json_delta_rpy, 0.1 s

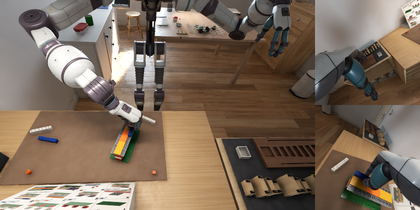R 713 -110 110, 0 -1 -100, 33 94 -1, 2, tips 22 42 153, 24 73 155, 8 55 82. L 454 545 412, 0 0 -100, -100 0 0, 119, tips 21 13 152, 30 -130 154, 6 -130 154. Base. Camera 1140 -51 748, -66 9 -74, 6 100 6

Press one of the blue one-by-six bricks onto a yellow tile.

{"right": {"position": {"x": -0.2, "y": -1.1, "z": -0.4}, "grip": 0.00}}
